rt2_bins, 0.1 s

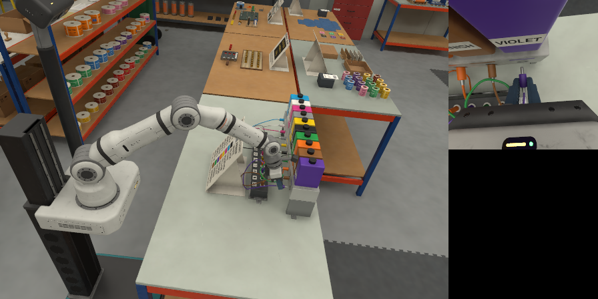R 798 177 138, 36 -1 -93, -3 -100 0, 13. Base. Camera 568 -785 1066, -2 78 -62, 99 8 7

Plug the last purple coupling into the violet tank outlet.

0 129 127 128 128 128 128 254 128 128 128
